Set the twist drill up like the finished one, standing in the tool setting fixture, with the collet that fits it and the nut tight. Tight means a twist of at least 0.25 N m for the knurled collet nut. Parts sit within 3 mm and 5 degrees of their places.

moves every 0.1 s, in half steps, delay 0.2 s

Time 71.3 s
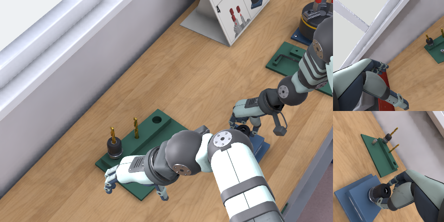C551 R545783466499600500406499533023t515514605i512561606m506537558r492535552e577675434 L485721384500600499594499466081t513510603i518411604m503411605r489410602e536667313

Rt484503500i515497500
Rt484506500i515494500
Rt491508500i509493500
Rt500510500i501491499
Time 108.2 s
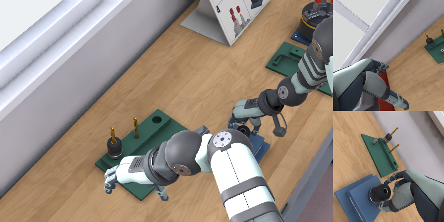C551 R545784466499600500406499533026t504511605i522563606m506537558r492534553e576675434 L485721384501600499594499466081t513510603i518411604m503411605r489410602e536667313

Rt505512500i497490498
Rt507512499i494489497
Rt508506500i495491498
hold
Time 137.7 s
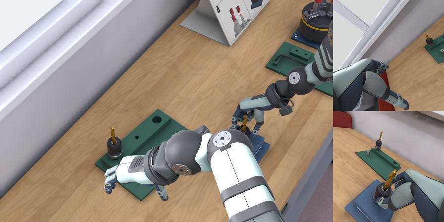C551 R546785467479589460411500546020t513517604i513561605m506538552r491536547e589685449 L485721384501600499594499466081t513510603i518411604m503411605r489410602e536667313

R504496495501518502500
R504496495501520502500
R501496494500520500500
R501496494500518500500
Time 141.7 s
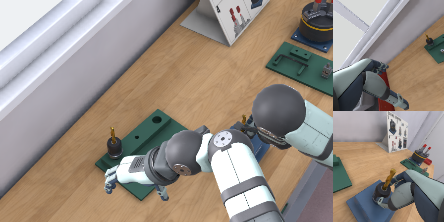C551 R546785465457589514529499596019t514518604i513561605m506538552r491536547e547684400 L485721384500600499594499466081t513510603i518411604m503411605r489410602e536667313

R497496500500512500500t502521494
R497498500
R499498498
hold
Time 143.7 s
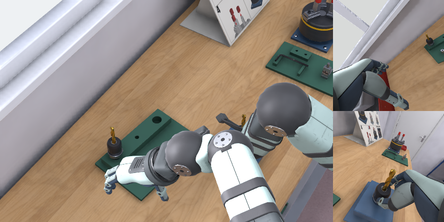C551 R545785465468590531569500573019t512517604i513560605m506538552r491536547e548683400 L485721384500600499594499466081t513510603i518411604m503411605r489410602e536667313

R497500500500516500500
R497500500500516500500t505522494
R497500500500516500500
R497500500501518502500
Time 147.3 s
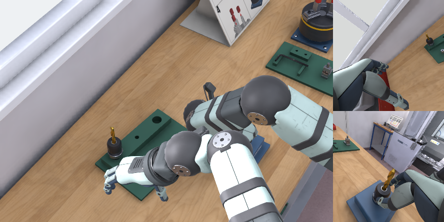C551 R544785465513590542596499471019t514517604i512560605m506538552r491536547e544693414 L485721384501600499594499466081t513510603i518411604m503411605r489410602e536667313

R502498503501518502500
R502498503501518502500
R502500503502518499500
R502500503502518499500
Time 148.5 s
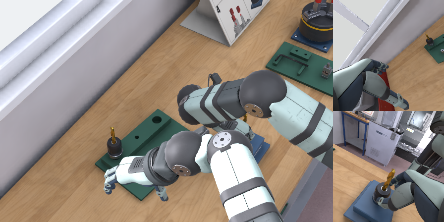C551 R544785465528589535579499439019t513517604i512560605m506538552r491536547e544698422 L485721384501600499594499466081t513510603i518411604m503411605r489410602e536667313

R503500500500518500500
R504500502500516500500e499522518
R504498502500516500500
R503498500500518500500
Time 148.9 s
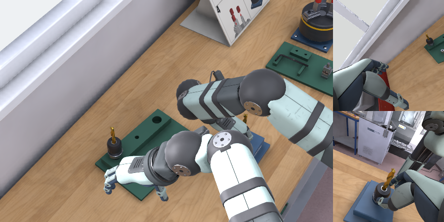C551 R544785466532589531571499430019t513517604i512560605m506538552r491536547e545701425 L485721384501600499594499466081t513510603i518411604m503411605r489410602e536667313

R504500502502518499500
R504500502502518499500
R504498502501518502500e500524513
R506498501501518502500
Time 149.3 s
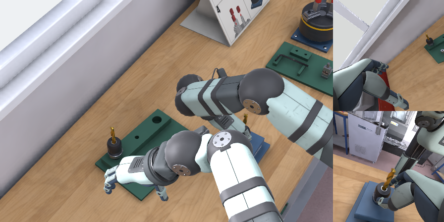C551 R544785466536589527562499422019t513517604i512560605m506538552r491536547e545704428 L485721384501600499594499466081t513510603i518411604m503411605r489410602e536667313

R506500501500516500500
hold
R504500499502504499500
hold
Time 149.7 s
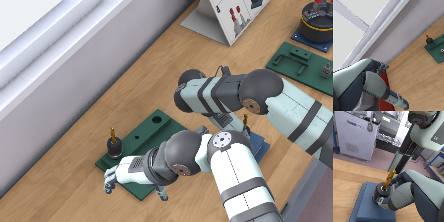C551 R544785466538590523553499415019t513517604i512560605m506538552r491536547e546707431 L485721384501600499594499466081t513510603i518411604m503411605r489410602e537667313

hold
Rt503517496i503483496
Rt501506499i501494499
Rt500499500i499500500
Ri500501500
Rt500499500
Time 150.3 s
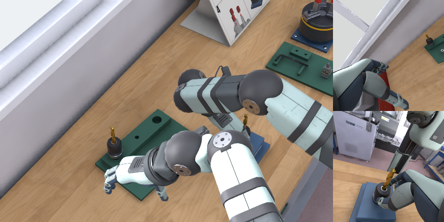C551 R544785466539589523552499415020t513517604i512561605m506538552r491536547e546707431 L485721384501600499594499466081t513510603i518411604m503411605r489410602e537667313

Rt501499500
Rt501497500i500502500
R503498498t501493500i500506500m500499503r500499502
Rt500492500i501509500m500499505r500498505
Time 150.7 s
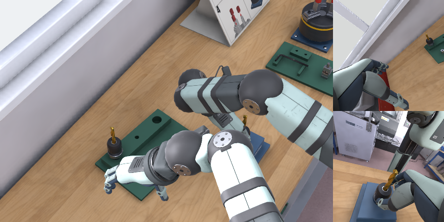C551 R544785466539589523552499415023t512515604i512563605m506538552r491536547e546707431 L485721384501600499594499466081t513510603i518411604m503411605r489410602e537667313

Rt500495500i501506500r500498506
Rm499500505
Rm499500505r500500504
Ri500499500
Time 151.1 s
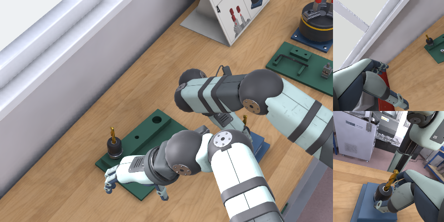C551 R544785466539589523552499415033t513508604i512571605m506537557r491534551e546707431 L485721384500600499594499466081t513510603i518411604m503411605r489410602e537667313

Rm500500503
Rt500501500
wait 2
R502498496500496500500
R502498496500490500500
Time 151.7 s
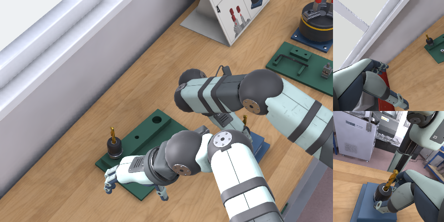C551 R544785466539589523552499415033t513508604i513570605m505537562r491534555e546707431 L485721384501600499594499466081t513510603i518411604m503411605r489410602e537667313

R504498495500484500500e491506492
R504500495500478500500
R504500495500472500500
R504498495500466500500
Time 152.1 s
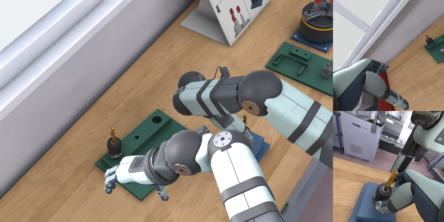C551 R544785466537589526560499420033t513508604i513570605m505537562r491534555e545707430 L485721384500600499594499466081t513510603i518411604m503411605r489410602e537667313

R505496494500464500500
R506498495500462500500
R505498496501462502500
R505498496501462502500
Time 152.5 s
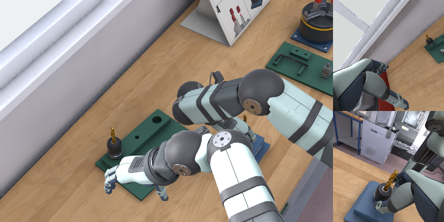C551 R544785466529589534578499437033t513508604i513570605m505537562r491534555e545703427 L485721384501600499594499466081t513510603i518411604m503411605r489410602e536666313

R504498495500460500500
R505498496500460500500
R505496496500462500500
R505498496500462500500
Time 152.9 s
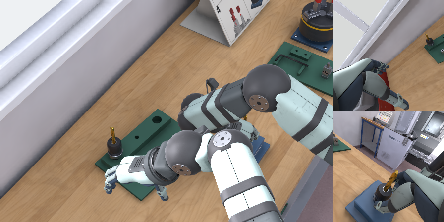C551 R544785466517589541593499462033t513508604i513570605m505537562r491534555e546697424 L485721384501600499594499466081t513510603i518411604m503411605r489410602e536666313

R505498496500462500500
R505498496500462500500
R503498498500460500500e502480469
R503498498500460500500
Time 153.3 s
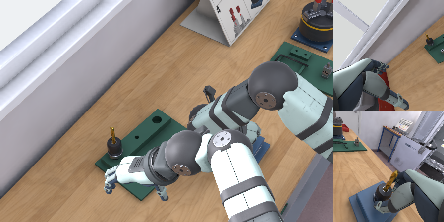C551 R545785465505590544599499490033t513508604i513570605m505537562r491534555e548692421 L485721384501600499594499466081t513510603i518411604m503411605r489410602e536666313

R505496496501462502500
R506496498501462502500
R504498499500462500500
R503498500500462500500
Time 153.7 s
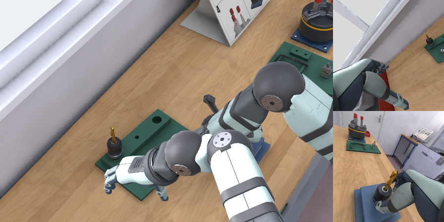C551 R545785465492589544598500519033t513508604i513570605m505537562r491534555e549687416 L485721384501600499594499466081t513510603i518411604m503411605r489410602e536667313

R503498500500462500500
R504498499500460500500
R504498499500460500500
R504498499500462500500
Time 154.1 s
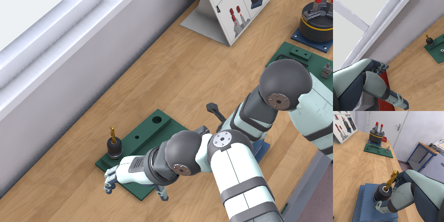C551 R545785465480590540589500546033t513508604i513570605m505537562r491534555e551683414 L485721384501600499594499466081t513510603i518411604m503411605r489410602e536667313

R504498499501462502500
R503498500501462502500
R503498500500462500500
R502498499500460500500
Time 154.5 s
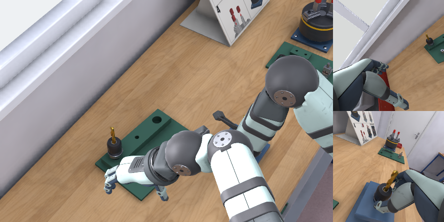C551 R545785465469589532572500569033t513508604i513570605m505537562r491534555e554681414 L485721384501600499594499466081t513510603i518411604m503411605r489410602e536667313

R503500498500462500500
R504498499500466500500
R503498500500470500500
R503498500501474502500
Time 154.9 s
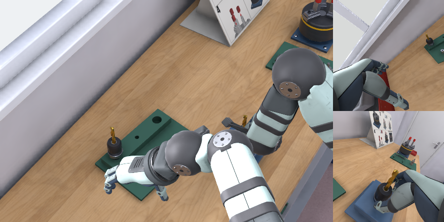C551 R545785465462590522550500587033t513508604i513570605m505537562r491534555e557679417 L485721384501600499594499466081t513510603i518411604m503411605r489410602e536667313

R502498499501482502500
R503498498500488500500
R502498499500494500500
hold
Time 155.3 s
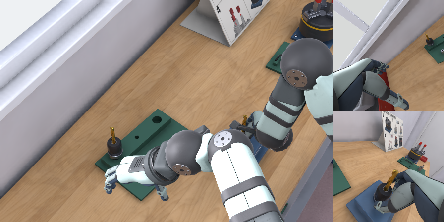C551 R545785465458589516535500594033t513508604i513570605m505537562r491534555e561678421 L485721384500600499594499466081t513510603i518411604m503411605r489410602e536667313

R500498497
hold
Rt500502500i500499500
Rt500505500i500495500
hold
Rt500505500i500495500
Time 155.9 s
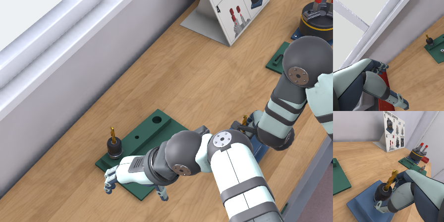C551 R545785465458589515533500594032t513509604i513570605m505537562r491534555e562677422 L485721384501600499594499466081t513510603i518411604m503411605r489410602e536667313

Rt500504500i500495500
Rt500504500i500495500
Rt499504500i500495500
Rt499504500i500499500
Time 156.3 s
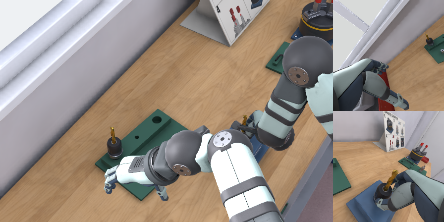C551 R545785465458589515533500594023t513515604i513564606m505537562r491534555e562677422 L485721384501600499594499466081t513510603i518411604m503411605r489410602e536667313

Rt500504499i500494499
Rt501513497i502485496m500500498r500500498
Rt502522494i503476493m500500497
Rt502524493i503474492r500500498
Rt502525493i503474492m500500497r500500498
Rr500500498
